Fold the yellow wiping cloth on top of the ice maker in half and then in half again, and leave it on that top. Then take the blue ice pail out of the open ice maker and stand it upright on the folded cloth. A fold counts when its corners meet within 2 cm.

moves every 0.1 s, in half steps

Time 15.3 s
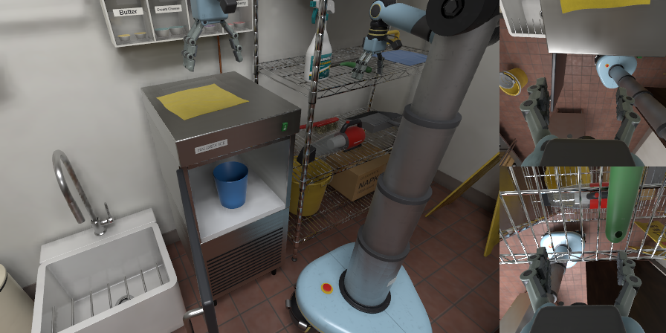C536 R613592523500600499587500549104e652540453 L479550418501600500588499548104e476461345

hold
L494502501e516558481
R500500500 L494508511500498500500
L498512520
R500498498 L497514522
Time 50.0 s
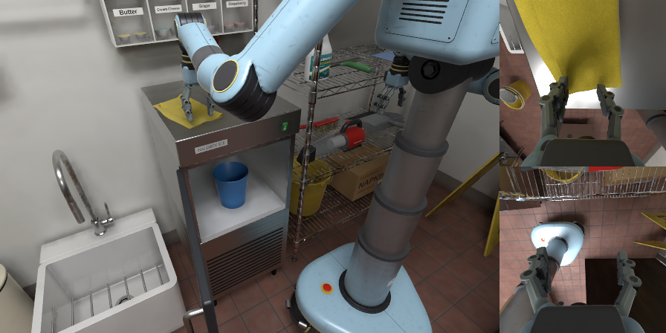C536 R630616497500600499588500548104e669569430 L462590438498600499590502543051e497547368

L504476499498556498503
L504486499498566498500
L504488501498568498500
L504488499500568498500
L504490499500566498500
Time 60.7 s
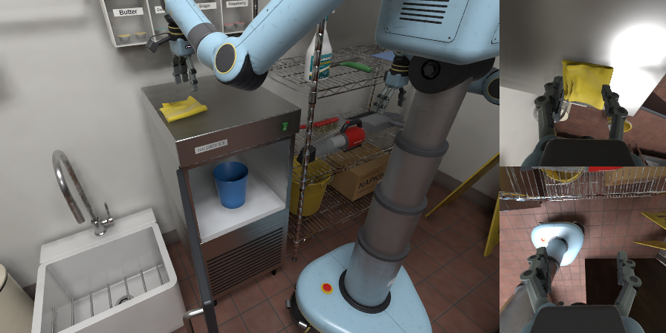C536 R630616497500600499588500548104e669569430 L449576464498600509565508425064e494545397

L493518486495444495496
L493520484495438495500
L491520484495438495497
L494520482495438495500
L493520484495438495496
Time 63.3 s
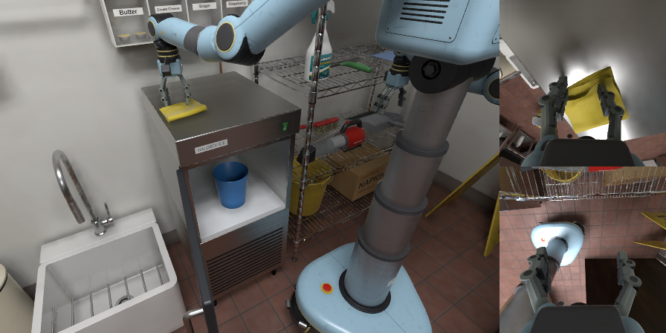C536 R630616497500600499588500548104e669569430 L437593470501600500600499509052e494537414

hold
hold
hold
L502506500500500498503
L504506501500498498507
L506506501500496500500
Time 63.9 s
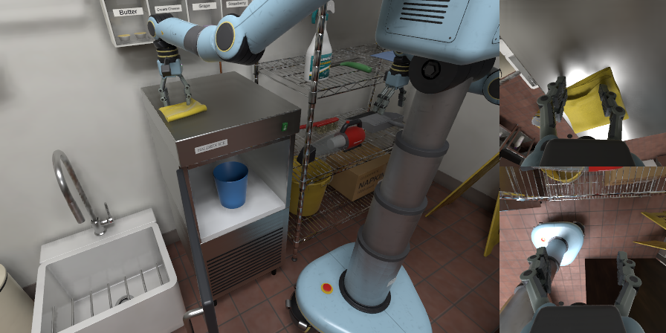C536 R630616497500600499588500548104e669569430 L437593470502600500600498509059e494537415

L506506501500496500503
L506506501500496500500
L506506501500496498500
hold
L502502500500498498500
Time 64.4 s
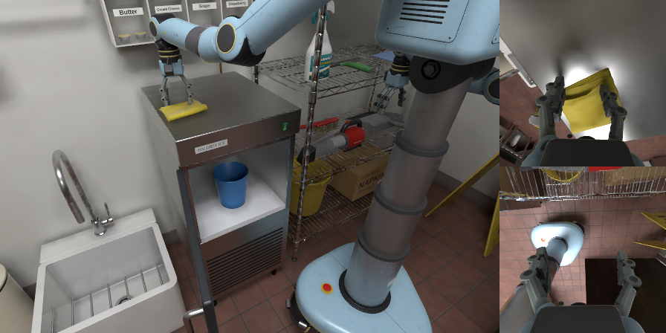C536 R630616497500600499588500548104e669569430 L438593471501600501599499512062e494537414

L500482498
L498458498500494500500
L485438495500484502500
L473432492500474502500
L471444492498474500500
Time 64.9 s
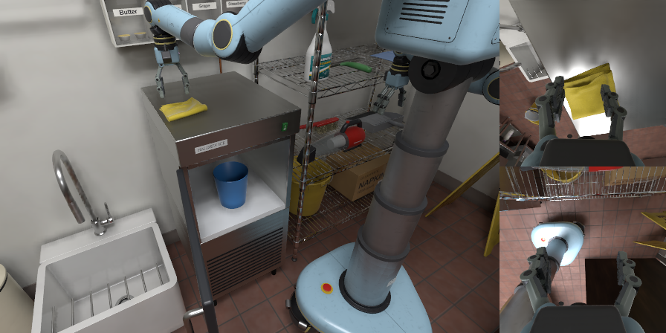C536 R630616497500600499588500548104e669569430 L435582470500600501597499523063e492535414

L479464493498480500500
L490482498500488500500
hold
hold
hold
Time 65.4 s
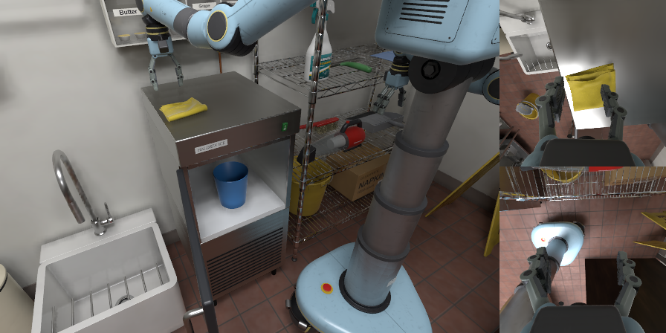C536 R630616497500600499588500548104e669569430 L433577469501600500595499532063e490531415

L523502491505504505495
L547504480512508509487
L573508467520514512500
L586510461523516515495
L597512460525516516500
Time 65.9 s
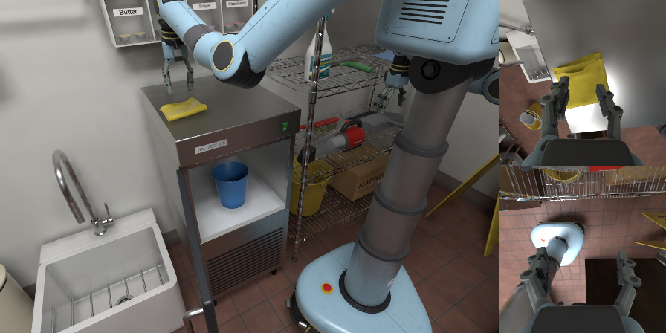C536 R630616497500600499588500548104e669569430 L445579463492599512597505525045e494545394

L599512460525516516500
L601510459527518518500
L601510459527516518500
L601510459529514517500
L601510460529512517500
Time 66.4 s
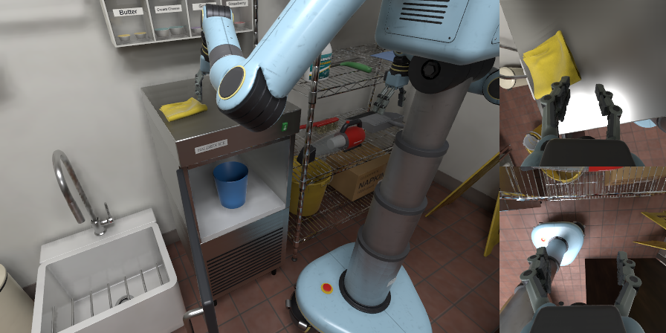C536 R630616497500600499588500548104e669569430 L470581453478590536597518516045e500547356

L603510461530508515500
L603508461530504513500
L603508461533496507500
L603508461536488502500
L601508459541478492500
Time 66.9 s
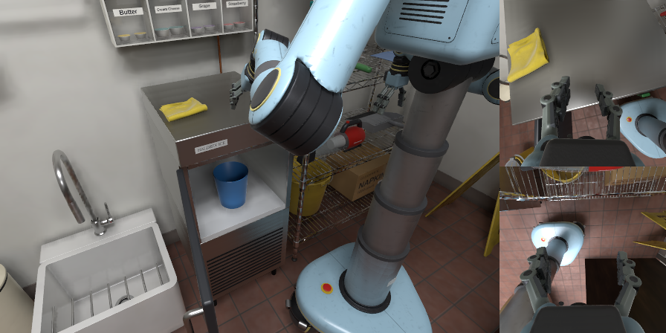C536 R630616497500600499588500548104e669569430 L496584442468574559595522523045e517542328

L599510458542470485500
L593520459544466479500
L582534463540468478500
L555558475528478484500
L527576488514490491500
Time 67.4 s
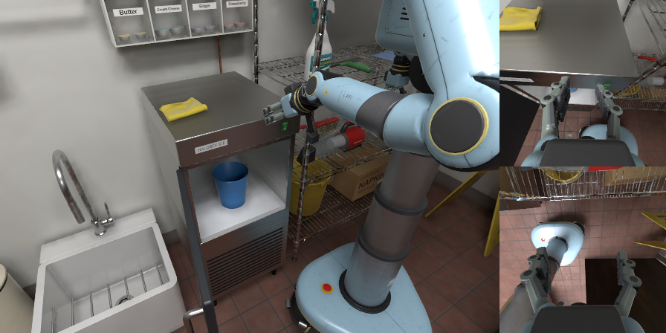C536 R630616497500600499588500548104e669569430 L516589433460557572587497550045e566541318

L507572497
L500552500
L500526500
hold
hold
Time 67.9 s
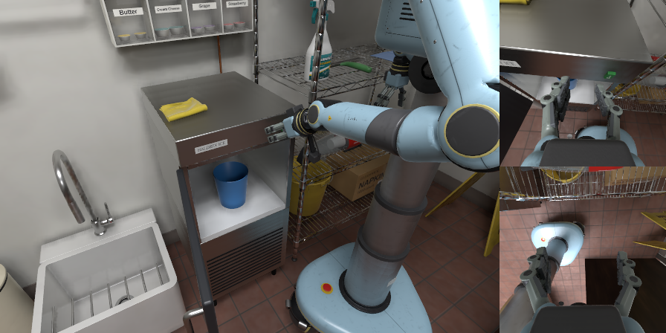C536 R630616497500600499588500548104e669569430 L518602432460555573585494552045e571544321

hold
R500502500 L498502500
R502510500e502510500 L500510500e498510500
R500524500e502524500 L500524500e500524500
R500536500e500538500 L500536500e500536500
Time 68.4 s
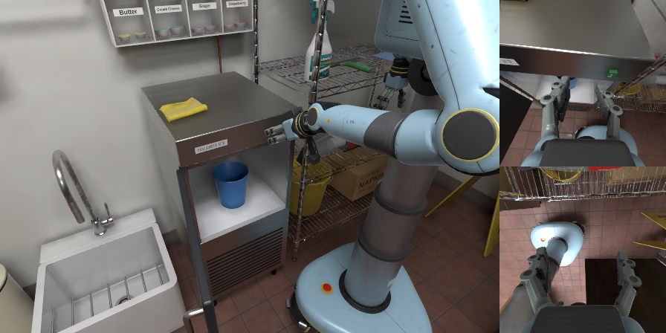C536 R630618497500600499588500548104e670571430 L518604432460556573585494552045e571546321

R500546500e500542498 L500546500e500542500
R500554500e500544498 L500556500e501546504
R500552498e500544498 L500552500e502544502
R500544498e500544500 L500544498e500542500
R500540500e500544500 L500540498e500540498
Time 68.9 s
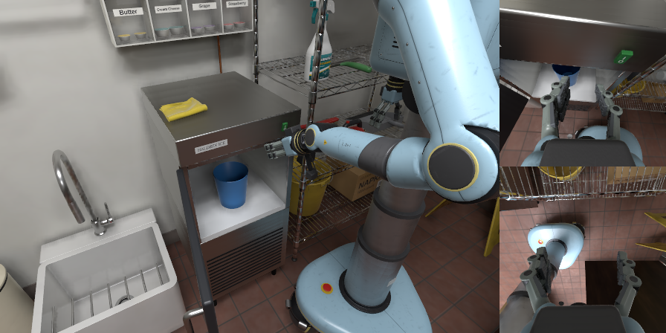C536 R630631497500600499588500548104e669583429 L518617432460555573585494552045e571557322

R500542500e500544500 L500544498e500542500
R500544500e500544500 L500544500e500542502
R500544500e500544500 L500544500e500542502
R500544500e500544500 L500542500e500542500
R500542500e500544500 L500542500e500542500
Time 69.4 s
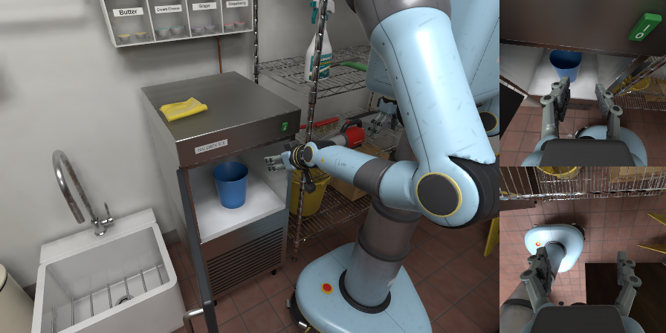C536 R630643497500600499588500548104e669594429 L518629432460556573585494552045e571568322

R500544500e500544500 L500544500e500542500
R500544500e500544500 L500544500e500542502
R500544500e500544500 L500544500e500542500
R500542500e500544502 L500542500e500540500
R500538500e502544502 L500540500e498540500
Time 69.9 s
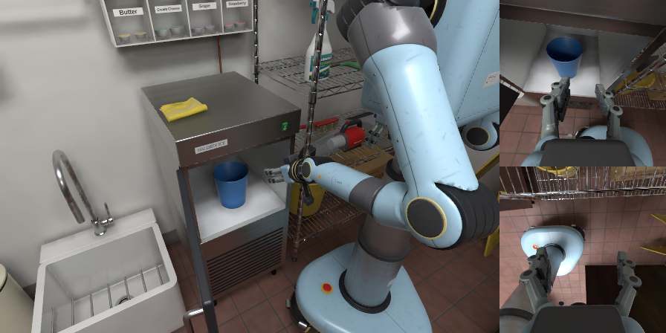C536 R630655497500600499588500548104e670605429 L518640432460556573585494552045e570579322

R500530500e502544502 L500530500e497536497
R500518500e500532502 L500518500e497526495
hold
R500500502
hold
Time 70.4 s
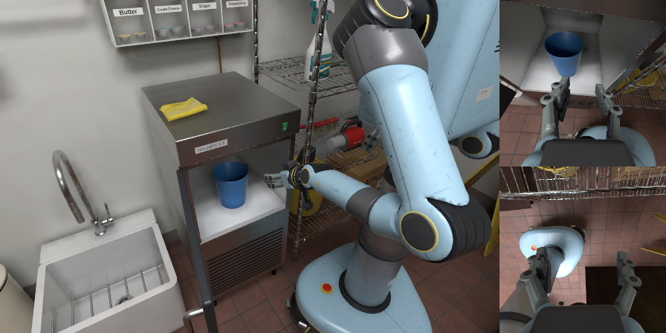C536 R630658497500600499588500548104e670612430 L518644432460556573585494552045e570584322

hold
hold
L478508507
L451514516
L425520525
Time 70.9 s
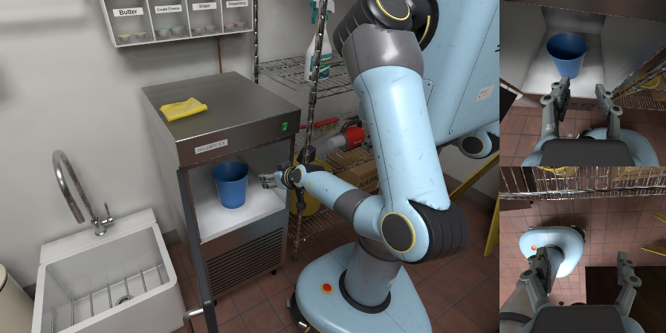C536 R630659497500600499588500548104e670612430 L511647434460556573585493551045e563586322

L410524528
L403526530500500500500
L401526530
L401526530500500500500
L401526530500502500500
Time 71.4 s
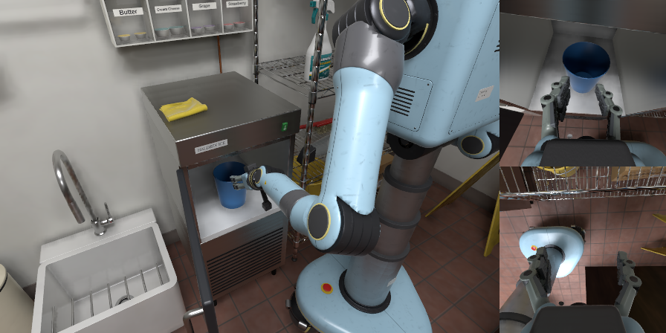C536 R630659497500600499588500548104e670612430 L489653442461555574586493551045e536592329

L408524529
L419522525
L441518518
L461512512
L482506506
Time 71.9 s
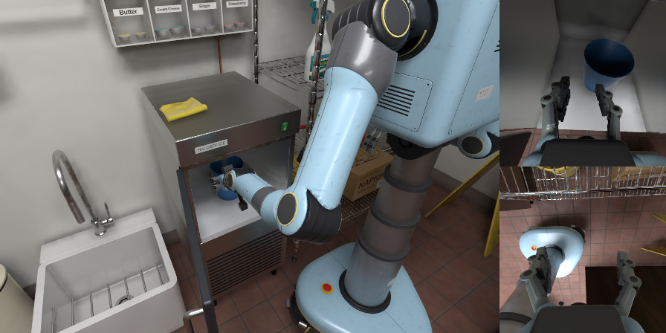C536 R630659497500600499588500548104e670612430 L471658447462555574586493550045e524595338

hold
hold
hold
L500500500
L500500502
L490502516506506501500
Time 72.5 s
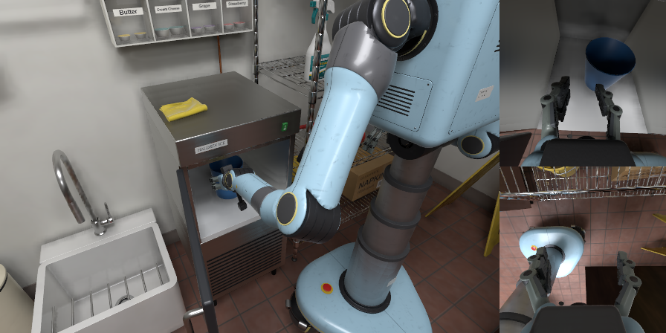C536 R630659497500600499588500548104e670612430 L470658448462555574587493550045e524595339

L483504531510512502500
L475504538511514505500
L476504536509514504500
L478504534509514504500
L477508542509514504500
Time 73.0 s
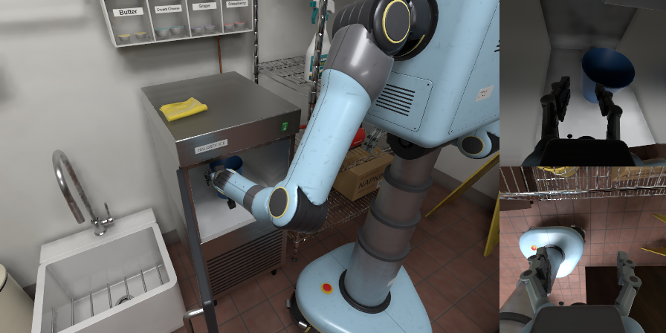C536 R630659497500600499588500548104e670612430 L464659458470547583592491538045e521599348

L468516561511514505500
L467520575511512505500
L474524574
L482526562
L485526552
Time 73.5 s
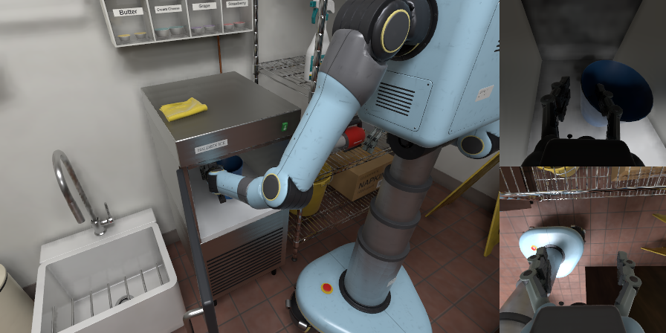C536 R630659497500600499588500548104e670612430 L457665475475540588595491531045e519605369

L487522542
L488518534
L494512525
L497506514
hold
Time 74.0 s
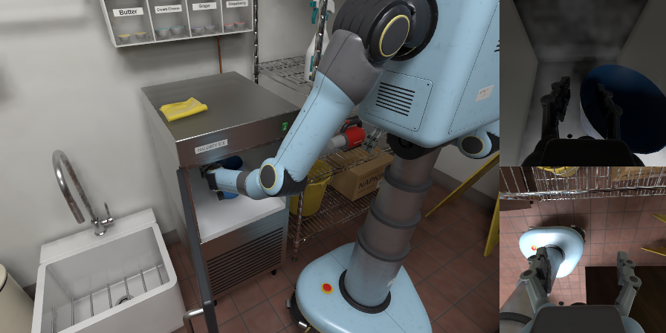C536 R630659497500600499588500548104e670612430 L455668482475541588595492531045e517606381

L500500498
L500498498500500500460
L500498498500500500460
L500500500500500500460
L500500500500500500467
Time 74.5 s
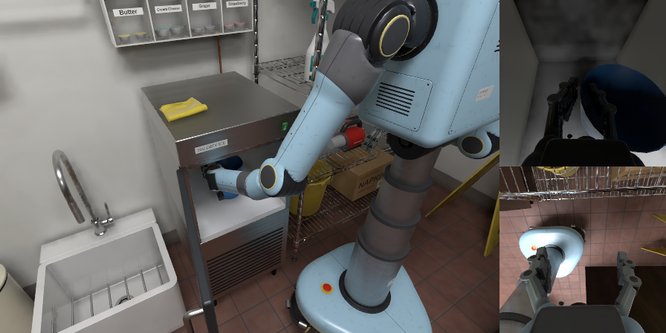C536 R630659497500600499588500548104e670612430 L455668482475541588595492531012e518606381

hold
hold
hold
hold
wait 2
L509486486
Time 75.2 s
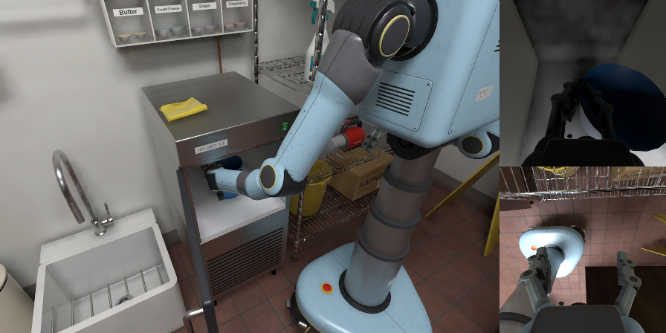C536 R630659497500600499588500548104e670612430 L455668482475541588595492531003e518606381

L522472472500504500500
L546474457500514500500
L566482449502522500500
L580492442502526498500
L583494440502530498500
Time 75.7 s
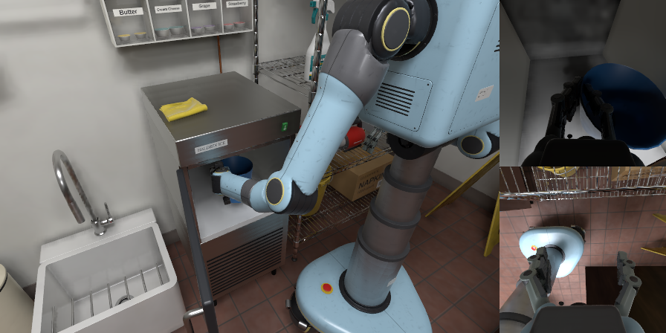C536 R630659497500600499588500548104e670612430 L468664471486541590598492519003e521605363

L585496441500532498500
L584496443500530500500
L585496441500530500500
L583494440502530498500
L582486442502530498500
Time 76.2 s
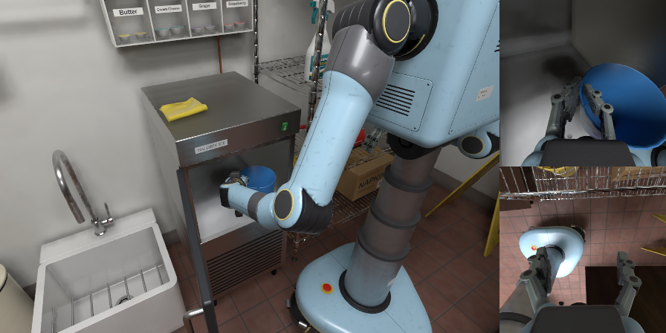C536 R630659497500600499588500548104e670612430 L489663455509541591599492493003e524600347

L582476444500530498500
L579460450500528498500
L573446455502526498500
L566434461502524498500
L561428464500524500500
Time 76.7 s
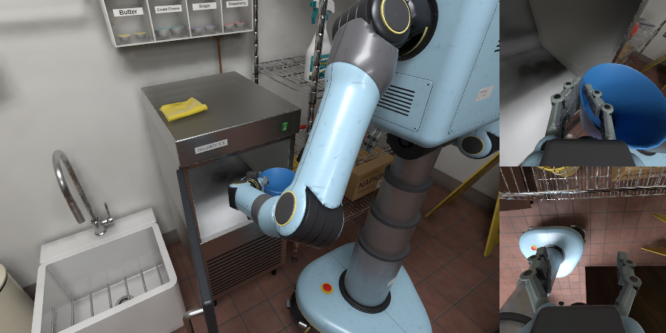C536 R630659497500600499588500548104e670612430 L509652443529541586595492471003e522588331

L558426468500522500500
L555430471502520498500
L544446479502516498500
L528464486502510498500
R500500500 L514480493500506498500
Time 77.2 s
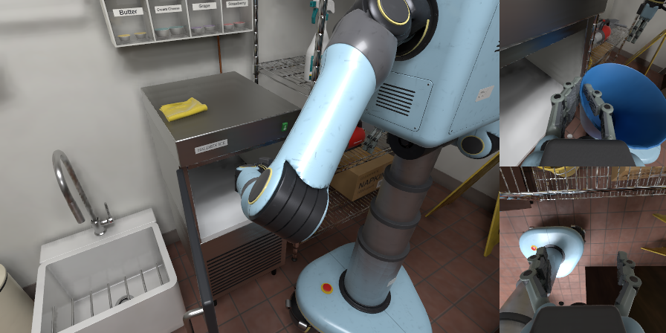C536 R630659497500600499588500548104e670612430 L521637436542541581590492457003e512572323

hold
hold
L500500500
hold
R500494500 L500496500
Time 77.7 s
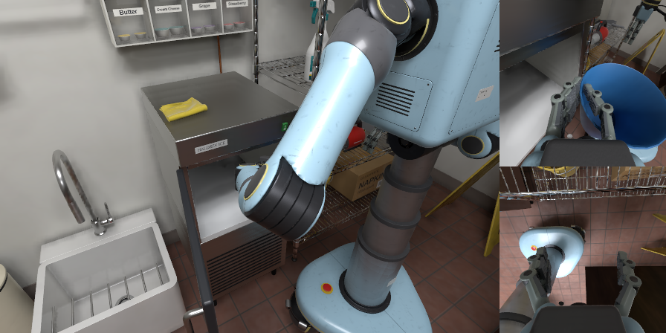C536 R630659497500600499588500548104e670612430 L521636435543541581590492456003e511571323

R500488500e500488500 L500488500e502490500
R500478500e500478500 L500478500e504482499
R500470500e500468500 L500470500e506474499
R500464500e500462500 L500462500e504466499
R500456500e500456500 L500454500e502458498
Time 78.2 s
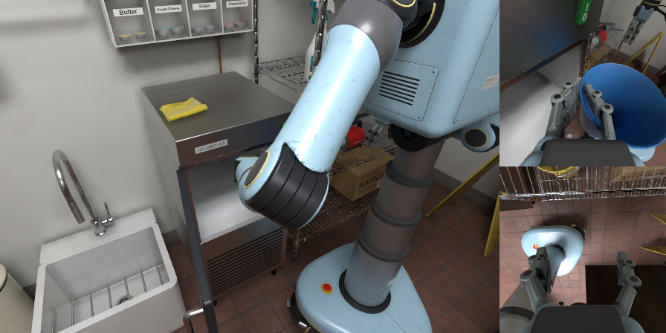C536 R630651498500600499588500548104e669606430 L521629436543541581590492456003e511566322

R502448500e502454500 L500448498e497450497
R502442500e502456502 L500442498e488442497
R500446500e500456502 L500444500e490446498
R500452500e498456500 L500452500e500456498
R500458500e500456498 L500456500e506462499
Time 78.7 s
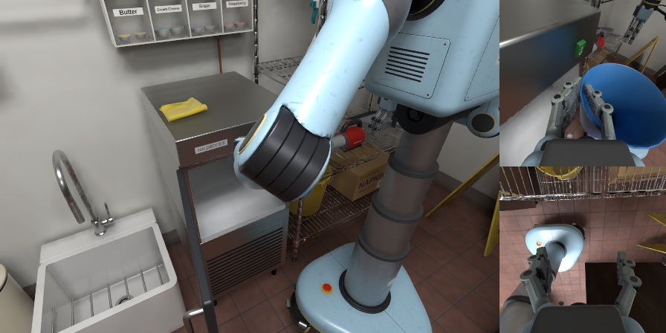C536 R630638498500600499588500548104e669594430 L521616435543541581590492456003e510552322

R500456500e500456498 L500456500e504460499
R500456500e500456500 L500454500e502458498
R500454500e500456500 L500454500e502456498
R500456500e500456498 L500456500e504460499
R500456500e500456498 L500456500e502458498
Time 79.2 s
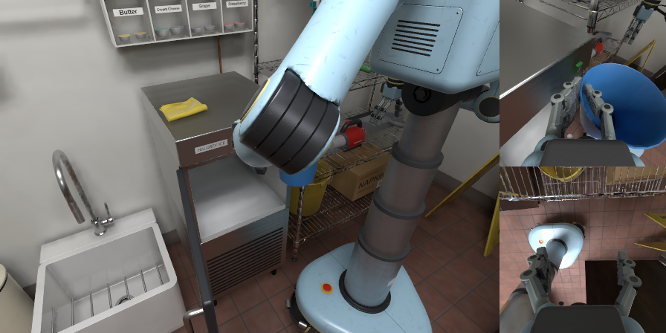C536 R630626498500600499588500548104e669582430 L521604436543541581590492456003e510542322

R500458500e500456498 L500456500e502458498
R500454500e500456500 L500454498e500456498
R502452498e502456500 L502452498e500454498
R502454498e502456498 L502454500e502456498
R500456500e500456500 L500454500e500458500
